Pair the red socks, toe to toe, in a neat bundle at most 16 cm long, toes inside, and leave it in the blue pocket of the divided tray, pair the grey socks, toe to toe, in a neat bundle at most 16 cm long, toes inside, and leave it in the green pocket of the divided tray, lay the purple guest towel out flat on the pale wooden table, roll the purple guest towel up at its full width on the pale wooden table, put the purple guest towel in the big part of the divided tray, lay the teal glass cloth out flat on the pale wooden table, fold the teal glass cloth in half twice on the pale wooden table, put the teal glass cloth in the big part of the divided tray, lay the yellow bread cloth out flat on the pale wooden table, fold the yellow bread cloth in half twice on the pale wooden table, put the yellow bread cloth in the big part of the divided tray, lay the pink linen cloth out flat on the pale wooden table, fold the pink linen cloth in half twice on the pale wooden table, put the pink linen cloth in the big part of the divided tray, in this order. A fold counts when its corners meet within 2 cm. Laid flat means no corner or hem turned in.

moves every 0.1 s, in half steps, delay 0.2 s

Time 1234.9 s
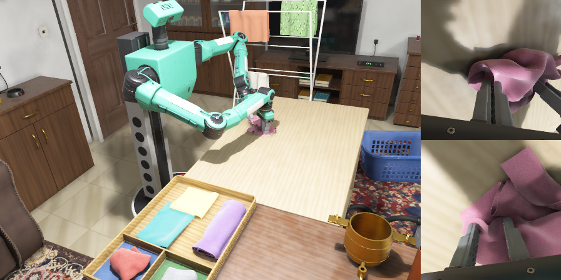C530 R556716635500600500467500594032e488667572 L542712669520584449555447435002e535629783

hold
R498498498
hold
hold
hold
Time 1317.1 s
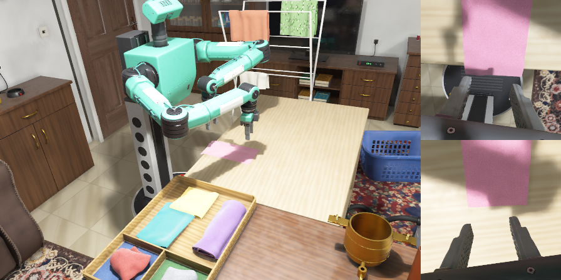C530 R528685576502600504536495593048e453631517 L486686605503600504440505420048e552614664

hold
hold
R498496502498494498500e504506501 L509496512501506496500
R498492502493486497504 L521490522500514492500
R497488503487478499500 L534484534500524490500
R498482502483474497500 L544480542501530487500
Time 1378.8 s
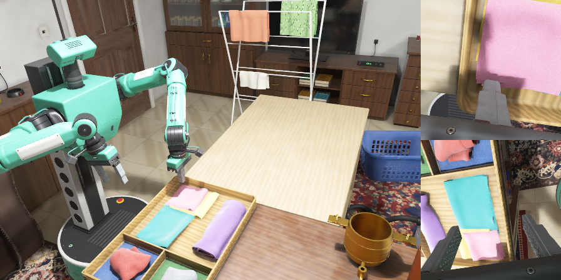C530 R403662472525597494415525547080e299631448 L452706523500600500452500412000e445615605

R498502498 L498524500
L498522498
L498520500
L500514500
L500508500
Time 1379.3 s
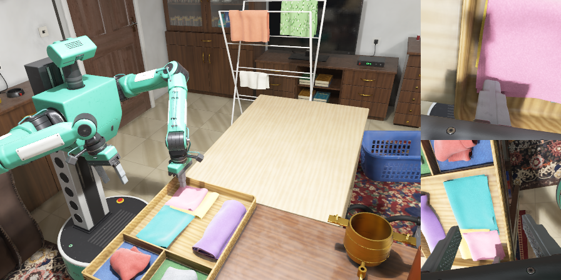C530 R403662472525597494415525547080e299630448 L452712524501600499451500413000e446618605

hold
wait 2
L498502498
L498504498
L498506498
L500508498500498500500
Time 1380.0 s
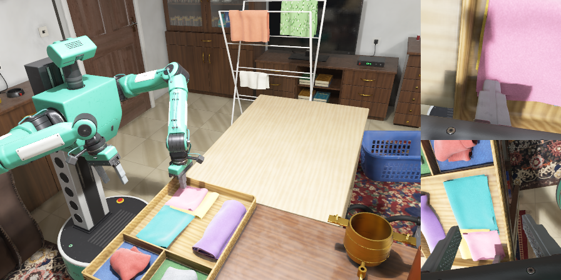C530 R403662472525597494415525547080e299630448 L452713524501600499451500413000e446619605

L500508498
L498506498
L496504499
L492504500
L490502500
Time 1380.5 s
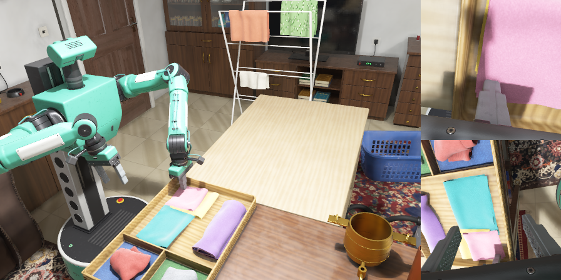C530 R403662472525597494415525547080e299630448 L452714524501600499452500412000e446620605

L490502500
L492500500
L494500499
L493500497e507494515
Le507494515
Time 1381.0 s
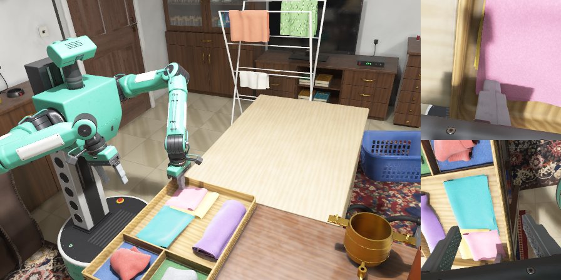C530 R403662472525597494415525547080e299630448 L450714524501600499452500412000e446619605

hold
L498500500502500502500
hold
L498502498500500500500
hold
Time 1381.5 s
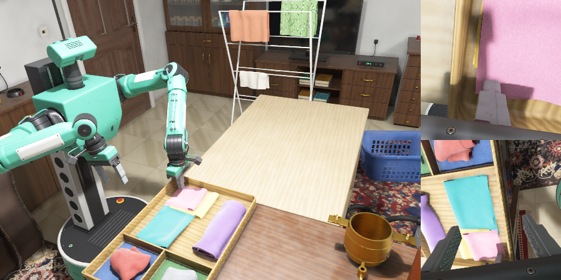C530 R403662472525597494415525547080e299630448 L450714524500600500452500412000e445619604

hold
L500498500
L500494498
L498488498
L497482497500500500514
L498476498500500500511
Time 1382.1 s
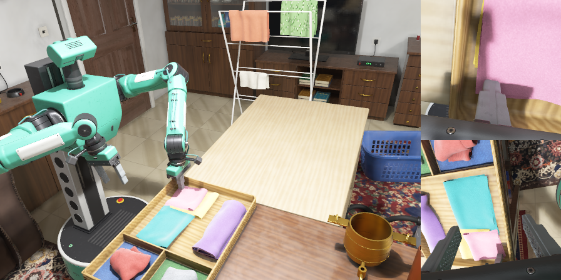C530 R403662472525597494415525547080e299630448 L450714524500600500452500412000e445618604

L498470500500500500513
L501460504
L505452503500500500525e507470533
L509444506e506466536
L510442508502500500506
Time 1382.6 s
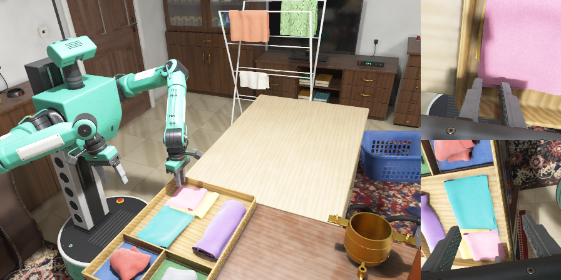C530 R403662472525597494415525547080e299630448 L450705524500600499452500412034e445613607

L510448508
L508458507
L505476503500500500500
hold
hold
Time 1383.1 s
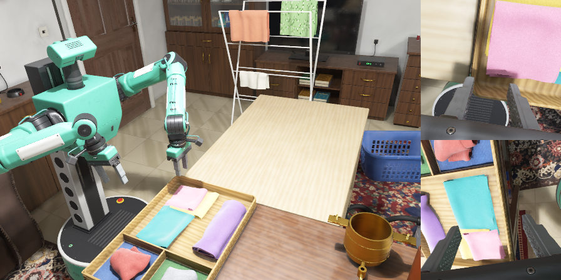C530 R403662472525597494415525547080e299631448 L453692526500600500452500412044e445608611

hold
L501484504500504500505
L503464514500510500514
L506442527500516500500e513466559
L504432540500520500508e511460569
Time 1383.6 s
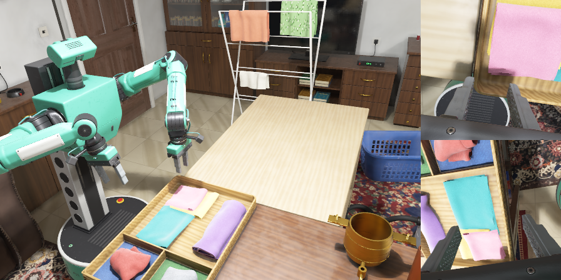C530 R403662472525597494415525547080e299631448 L454688528500600500449500414058e445606613

L507432550500520500500
L504438556502520500506
L499442564500520500500
L494450567500518500505e513470598
L487454572500518500500
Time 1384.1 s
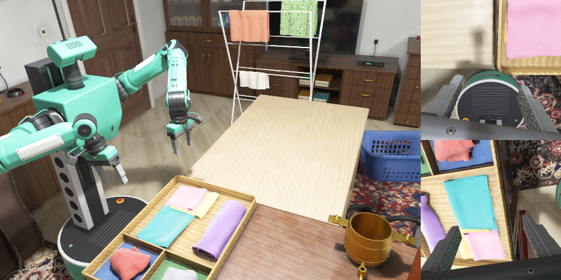C530 R403662472525597494415525547080e299631448 L455672541500600499434500425072e446597628

L481456574502516500503
L479468566502514500500
L482482549502510500500
L489494525
L495498507
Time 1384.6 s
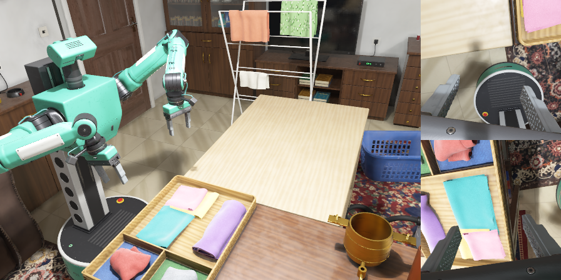C530 R403662472525597494415525547080e299631448 L452662559501600499425500434080e446591646

hold
hold
hold
hold
hold
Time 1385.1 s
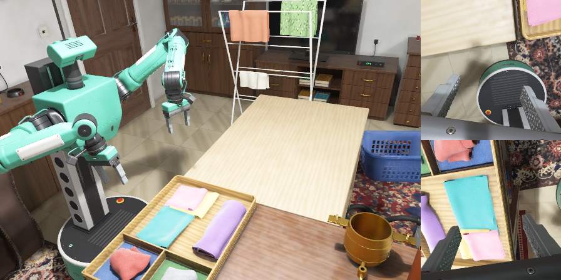C530 R403662472525597494415525547080e299631448 L451662560501600500425500434080e446590647

hold
hold
hold
hold
hold
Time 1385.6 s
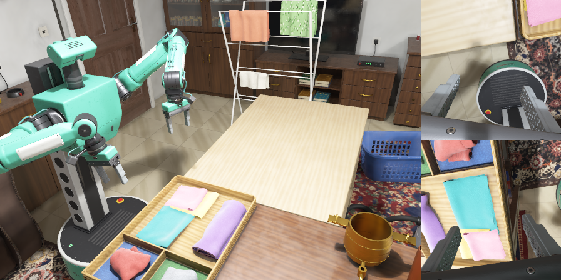C530 R403662472525597494415525547080e299631448 L451662560501600500425500434080e446590647

done
